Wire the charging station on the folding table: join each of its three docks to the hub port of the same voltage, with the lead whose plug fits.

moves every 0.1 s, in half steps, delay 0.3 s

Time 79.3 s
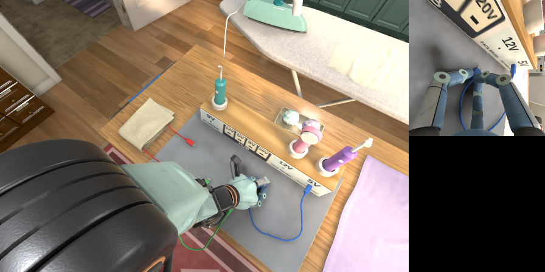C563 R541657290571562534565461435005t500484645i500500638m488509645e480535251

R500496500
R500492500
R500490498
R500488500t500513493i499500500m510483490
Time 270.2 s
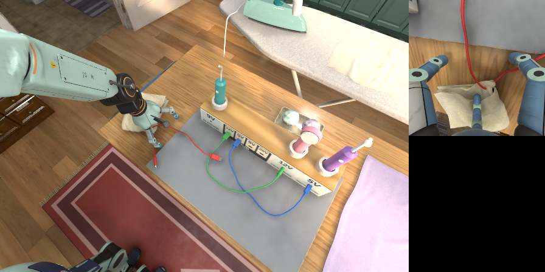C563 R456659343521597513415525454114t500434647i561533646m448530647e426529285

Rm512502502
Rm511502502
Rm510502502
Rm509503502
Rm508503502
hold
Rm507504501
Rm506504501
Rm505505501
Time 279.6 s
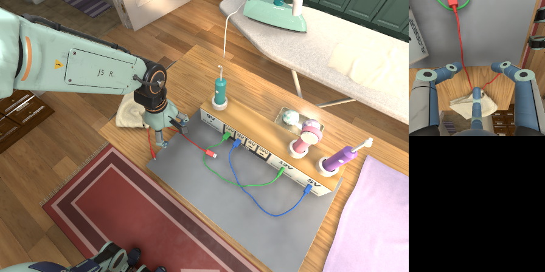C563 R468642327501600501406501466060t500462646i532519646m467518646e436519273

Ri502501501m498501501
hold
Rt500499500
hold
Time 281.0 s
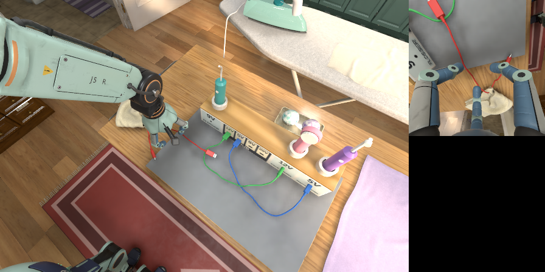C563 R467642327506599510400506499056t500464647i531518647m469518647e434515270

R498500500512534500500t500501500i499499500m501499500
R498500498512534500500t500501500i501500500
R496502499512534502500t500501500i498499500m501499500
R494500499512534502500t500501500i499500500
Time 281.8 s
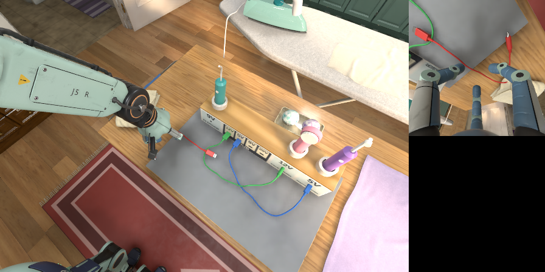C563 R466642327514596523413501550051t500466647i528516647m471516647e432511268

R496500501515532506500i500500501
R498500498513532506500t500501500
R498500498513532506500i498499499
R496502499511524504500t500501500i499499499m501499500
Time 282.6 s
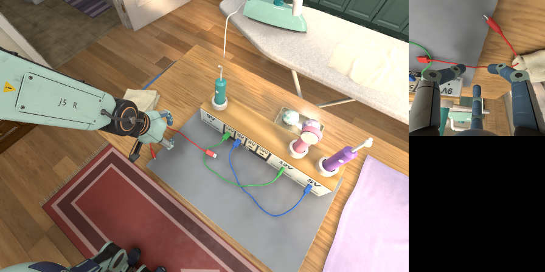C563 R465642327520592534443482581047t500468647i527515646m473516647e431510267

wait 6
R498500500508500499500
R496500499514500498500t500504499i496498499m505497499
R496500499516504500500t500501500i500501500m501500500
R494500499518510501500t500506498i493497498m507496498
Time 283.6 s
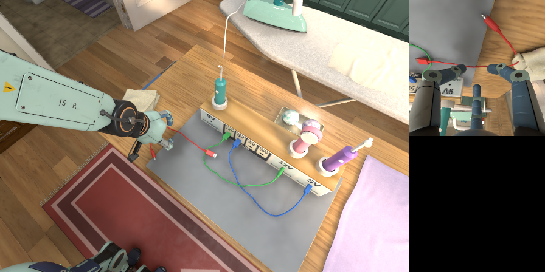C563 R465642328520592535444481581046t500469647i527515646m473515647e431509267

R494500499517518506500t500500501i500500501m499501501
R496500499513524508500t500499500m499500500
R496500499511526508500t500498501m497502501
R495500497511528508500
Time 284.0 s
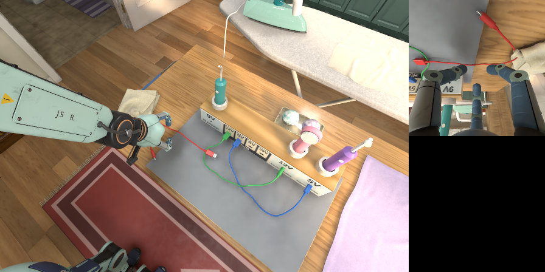C563 R463642328522587545448471581038t500473646i523514645m477513646e431509267

R495500497511528508500
R495502497511526508500t500501500i499499500m501499500
R495502497511526506500i499500500m501500500
R496500499511526506500i500500499
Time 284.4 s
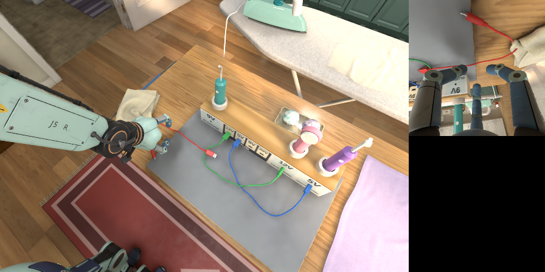C563 R463642327526584548468461586042t500471647i525514647m475514646e430509267

R494502499511526506500i501500500
R493502497511524506500i501500500
R495502497511524504500i500500501
R495502497511524504500i499500500
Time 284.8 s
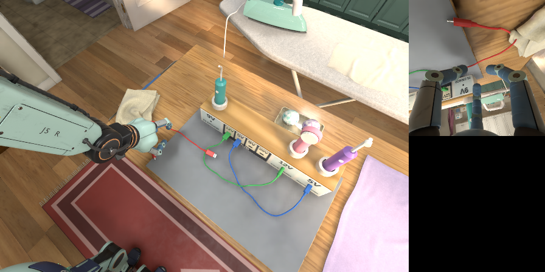C563 R462642327531581549487452587040t500472647i524514646m476514646e428510268

R494502499511524504500i499500500
R494502501510524502500t500501500i498499500m501499500
R494502499510524502500i499500500m500499500
R496502499510524502500
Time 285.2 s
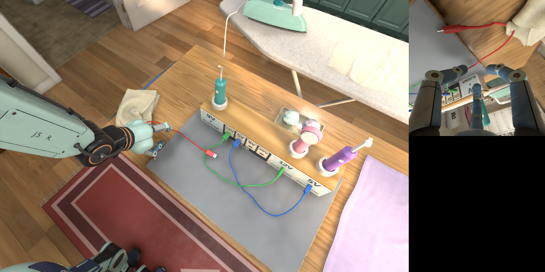C563 R461642326537579550505445583041t500472647i525514647m476514646e426510270

R496500499510522500500
R493502497510524500500t500501500i499499500m501500500
R493502497512524500500i500499500
R494502499510520500500
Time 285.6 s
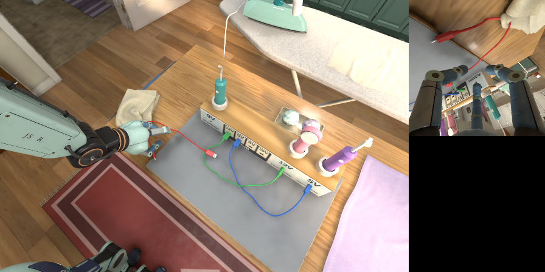C563 R460642326544576549521439576039t500473646i523514647m476514646e424512273

R498500500506512499500
hold
R500500500t500499500
hold
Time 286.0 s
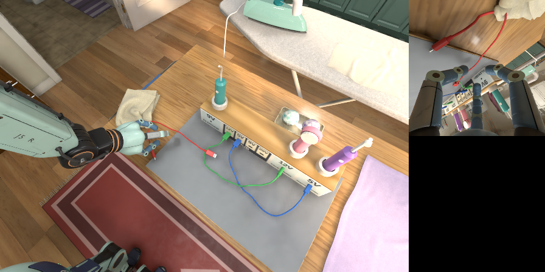C563 R459643326551572547532434567037t500474646i523513647m477514646e421513275

R500500500500502500500
R498500500504510501500
R496502501508518501500t500501500i498500500m501499500
R494502499510520498500i500501500m500499500
R494502499512522496500
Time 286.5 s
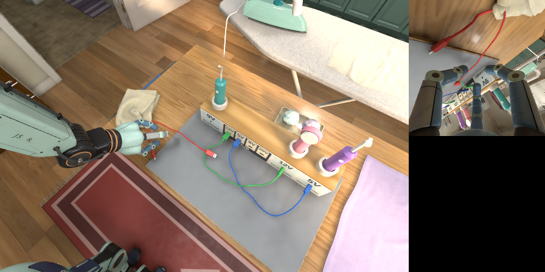C563 R459642326553571546534433566038t500473647i523513647m477514646e420514276

R496502499512522496500i501500500
R496502499512522498500t500501500i498499500m501500500
R494502499512522498500i500499500
R494502501512522496500
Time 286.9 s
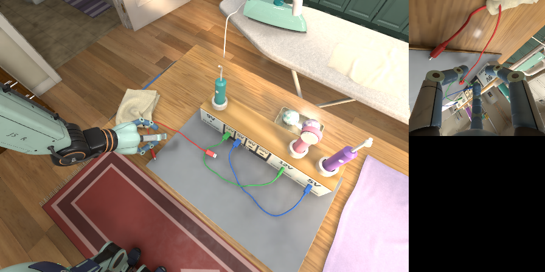C563 R458643325560567543542427554037t500474646i523514647m477513646e416516279

R494502501511520494500
R494504499511520494500i499500500
R494504499512522496500i499500500
R496502499512522496500
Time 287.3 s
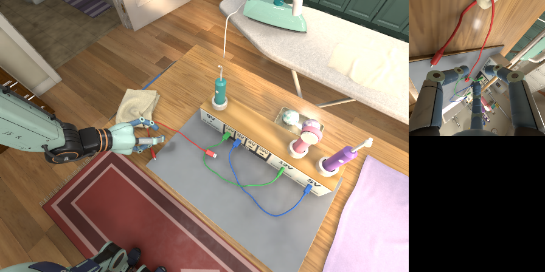C563 R457643325568562538549422540036t500474646i523513647m478513646e412519282

R495502497513522494500
R496502499513520494500t500501500i498499500
R494502499513522494500i499500500
R496502501513522494500i500500499
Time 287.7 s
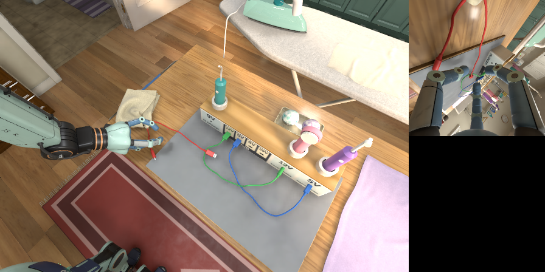C563 R457643325576557532551418525035t500474646i522513647m478513646e408523286

R496502501513522492500i501500500
R496504499515522492500i500499500
R494504499515524492500i500500501m501500500
R494504499515522494500
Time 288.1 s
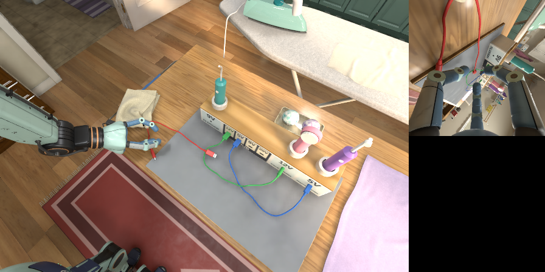C563 R456644324583550525550414508034t500475646i521512646m478513646e404528289

R494504501515522494500
R496504501515524492500i499499499
R496504501517524491500i499500499m500499500
R496504499517524493500
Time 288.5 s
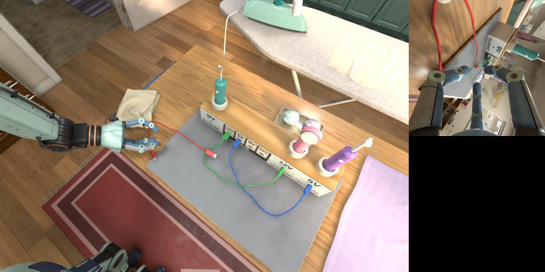C563 R455644324589544515545411490034t500475646i521512647m479513646e401534292

R496504499517526493500
R496504499517526491500
R496504501519526491500t500504499i496497499m505498499
R496504501519528493500t500501500i501500500m500501500
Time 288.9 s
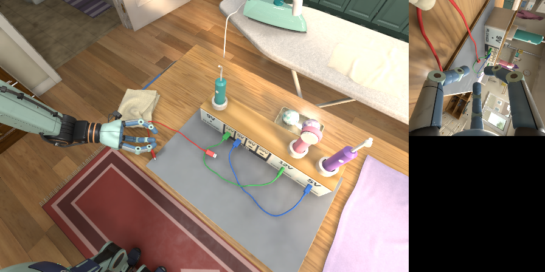C563 R454645323593537503537411472033t500475646i520512646m479512646e398539294

R496504499519528493500t500504499i495497498m505497498
R496504501519528493500t500499500i500500501m500500501
R496504501519528493500t500499501i501501501m499500501
R498504502519528493500
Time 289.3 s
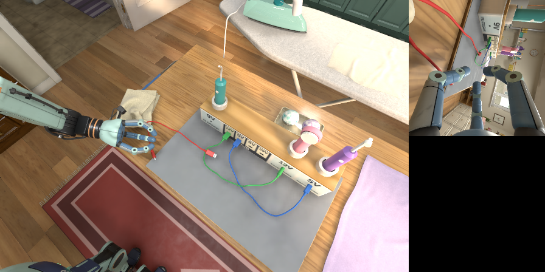C563 R453645323594533489524415453029t500477646i519511646m481511646e397546296

R498504500519530495500
R498504500519530495500t500501500
R498504500519532495500
R498504502517532495500
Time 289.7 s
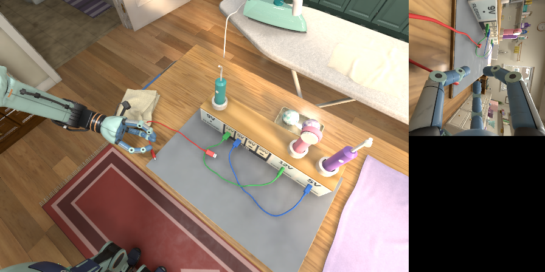C563 R453646322592530474508422438030t500477647i519511646m480511647e398551298

R498504502517532495500
R498504500517532495500i499499500m501500500
R498504500517532495500
R498504500518532497500
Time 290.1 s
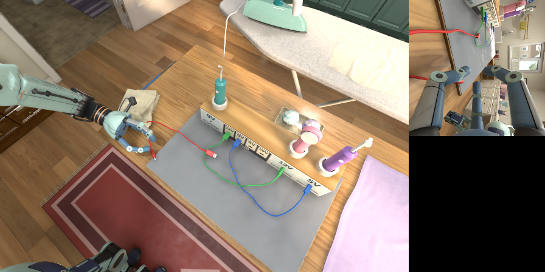C563 R452647322584532457489432428030t500478647i520512647m480511647e400557299

R498504500518534497500
R498504500516534498500t500502500i499499500m501499500
R500504500514534498500t500501500i500499500
R500506500514534500500i500500501
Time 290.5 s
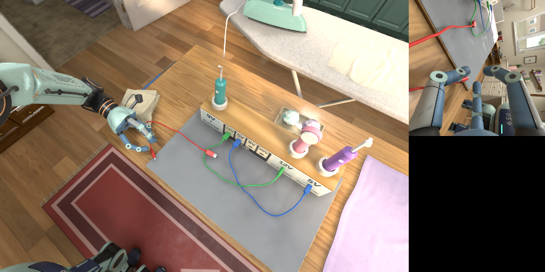C563 R451648322573537442469443424028t500478647i519511647m481511647e404562299

R500504500514534500500i500501500
R500504498512534500500i499500500
R500504498512534500500
R500504500510532500500
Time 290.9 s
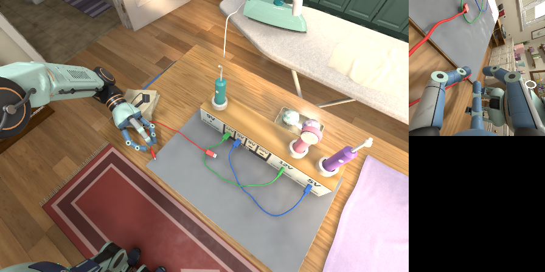C563 R450649321556544430449451429027t500479647i519510647m482510647e409566299

R500502500506520501500
hold
hold
hold
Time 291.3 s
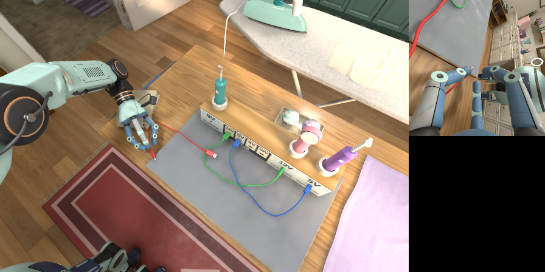C563 R449650321539550422434457439026t500479647i518510647m482510647e414571299

hold
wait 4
R500502498498498500500t500501500
R499506496498492498500
R499510496496488499500m501500500
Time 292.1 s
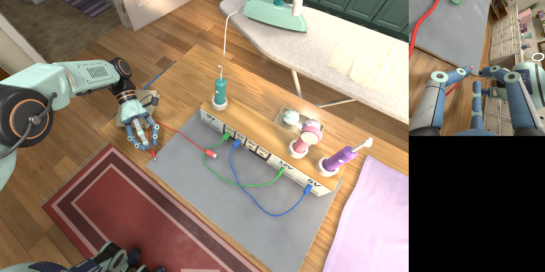C563 R449650321538550422433457440026t500479647i518510647m482510647e414570299

R501510496495488497500
R501512496495488497500
R499512496496490499500
R499512496498494498500
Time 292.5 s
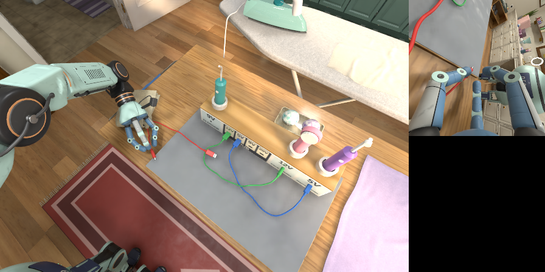C563 R450652320544547424437456436025t500480647i518510647m482510647e412571299

R503510495
R504510497
R502510498
R500510498
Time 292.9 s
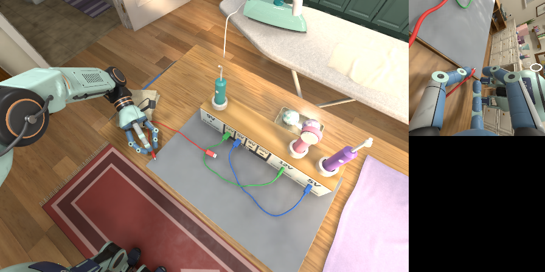C563 R450654319548545425439456434025t500480647i518510647m483510647e411571299

R498508500
R500508500
R500506500
R500504500
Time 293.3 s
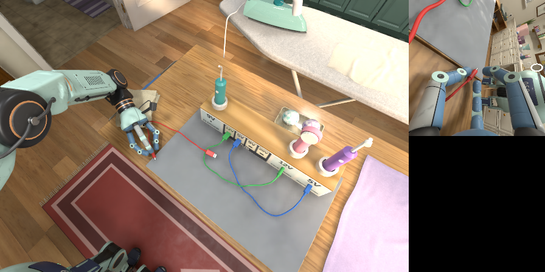C563 R450656319548545425439456434025t500480647i518510647m483510647e411573299

hold
hold
hold
hold
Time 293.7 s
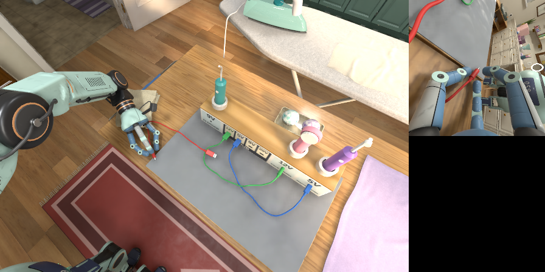C563 R450657319548545425439456434025t500480647i518510647m483510647e411574299

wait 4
R500502498
R500506498
R500508500
R502506500
R502506500
hold
R500504498
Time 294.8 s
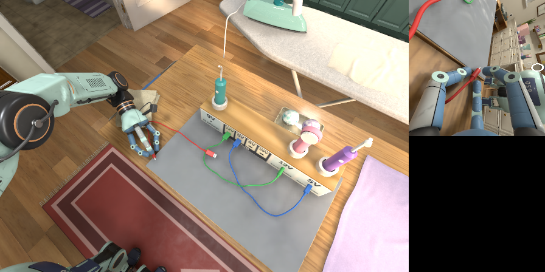C563 R450658319548545425439456434025t500480647i518510647m483510647e411575299

R500506498
hold
R500498500
Rt500498501
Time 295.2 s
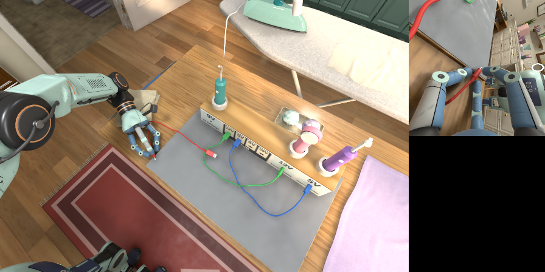C563 R450659319548545425439456434024t500481646i518510647m483510647e411576299

R502498500t500498501
hold
hold
hold
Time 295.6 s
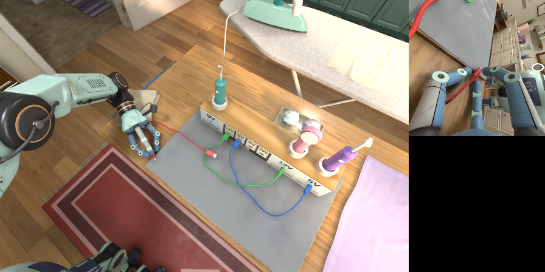C563 R450659319548545425439456434024t500481646i518510647m483510647e411576299

Rt500504500i496497500m504497500
hold
R502500498t500505500i495497500m504497500
Rt500505500i495497500m504497500
Rt500505500i495497500m504498500
Rt500505500i495497500m505498500
Rt500499500i495497500m500500499
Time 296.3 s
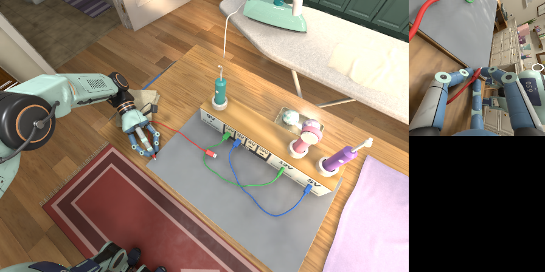C563 R450659319548545425439456434015t500485647i514508647m487508647e411575299

Ri495497499
Rt500503499i498499499m503497498
Rt500510496i492496495m512493495
Rt500515493i485492489m518489490
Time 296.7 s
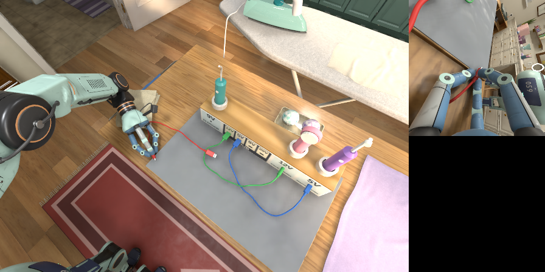C563 R450659319548545425439456434009t500487647i509505647m488508647e411575299

Ri485492489m517489490
Rt500513493
Ri486493491m516488489
hold
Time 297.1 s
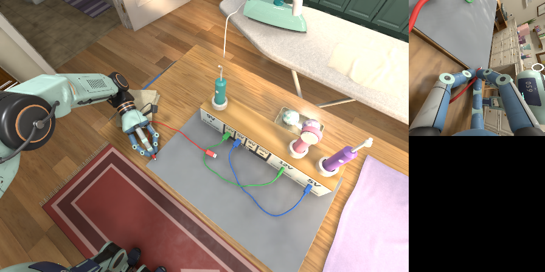C563 R450659319548545425439456434004t500489647i506503646m490508647e411575299

hold
hold
hold
hold
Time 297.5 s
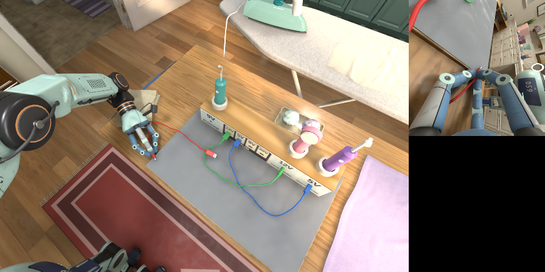C563 R450659319548545425439456434004t500489647i506503645m490507647e411575299

Ri487493492
hold
R500498500
R498494500
R498492500
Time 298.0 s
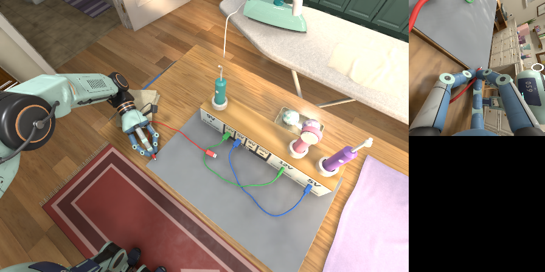C563 R450659319548545425439456434004t500489647i506503645m490507647e411575299

R500490500t500513493i488494493m517487489
R502486500
R504482497
R508478497500496500500
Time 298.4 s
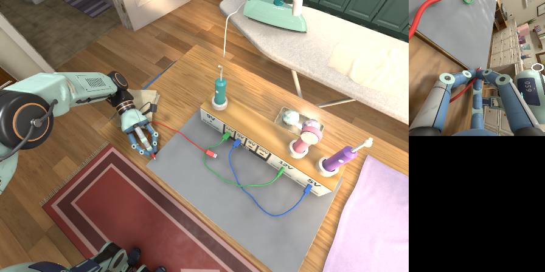C563 R450657319548545425439456434004t500489647i506503645m490507647e411574299

R512478496498490500500
R514478496498486500500
R516480496500486500500
R516482496500484500500
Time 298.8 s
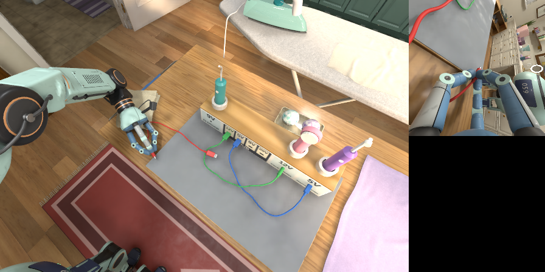C563 R452653318551545427442455432004t500489647i506503646m490507647e411568299

R516488496500482500500i488495493m516486488
R516492498500480500500
R516494498500478500500
R516496498500478500500
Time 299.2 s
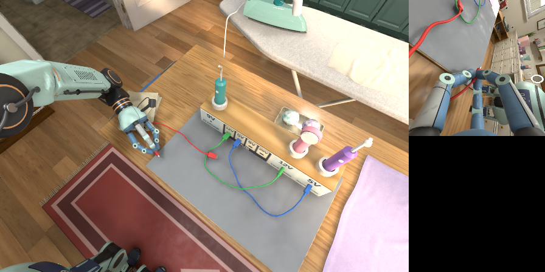C563 R455649317559545433451455426004t500489647i506503646m490507647e411560298

R516496496500478500500t500514492m517486487
R518496497500478500500m518485487
R518496497500478500500t500515492i487495492m518485486
R518496497500478500500
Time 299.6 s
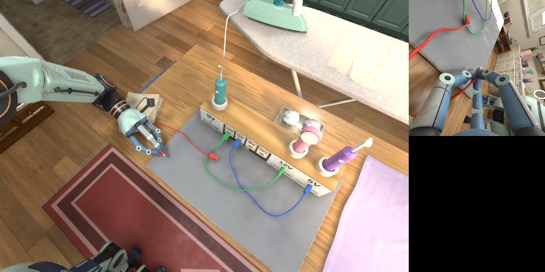C563 R459648317569545444463455419004t500489647i506503646m490507647e410553297

R516496496500476500500i486494492m519485486
R516496496500478500500t500516491m519484485
R516496496500478500500i486494491
R512496498500482502500m520484484
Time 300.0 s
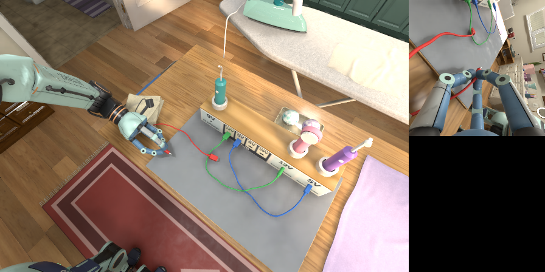C563 R463648317578545456478455414003t500489646i505503645m490507647e410547296

Rt500517491
R502500502t500517490m521483483
Ri485493490
Rt500518490
